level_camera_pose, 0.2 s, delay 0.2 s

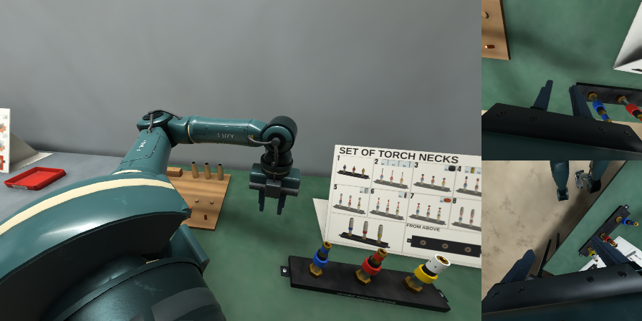R 326 147 -57, 0 100 0, -64 0 76, 110. L 79 338 307, 1 100 0, 97 -1 -25, 35. Base. Head 50 32. Camera 488, 0 53 85, 100 0 0
R582537236500600500436500576110 L520585327501600500597499475035 B500500500 E500500

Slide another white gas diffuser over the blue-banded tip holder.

R582537236500600500436500577110 L497588336500600500597500475035
